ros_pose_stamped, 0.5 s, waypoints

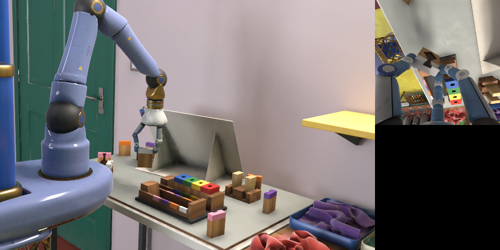R 407 -12 170, 0 1 -100, 72 -69 -1, 34, tips 0 -56 149, 7 7 147, -7 7 148. Base. Camera -635 -1109 574, 73 65 -20, 68 -74 6
pose: {position: {x: 0.4074, y: -0.0122, z: 0.1699}, orientation: {x: -0.920, y: -0.391, z: -0.001, w: 0.007}}
gripper: {position: 0.0344}
thumb: {thumb_x: 0.0000, thumb_y: -0.0558, thumb_z: 0.1489}
index: {index_x: 0.0070, index_y: 0.0068, index_z: 0.1472}
middle: {middle_x: -0.0073, middle_y: 0.0068, middle_z: 0.1483}
base: {forward: 0.0000, left: 0.0000, turn_left: 0.000}

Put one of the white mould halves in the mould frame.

pose: {position: {x: 0.3808, y: -0.1900, z: 0.1720}, orientation: {x: -0.776, y: -0.631, z: 0.006, w: 0.002}}
gripper: {position: 0.0201}
thumb: {thumb_x: 0.0000, thumb_y: -0.0419, thumb_z: 0.1488}
index: {index_x: 0.0034, index_y: -0.0028, index_z: 0.1435}
middle: {middle_x: -0.0046, middle_y: -0.0018, middle_z: 0.1453}
base: {forward: 0.0000, left: -0.0002, turn_left: 0.000}
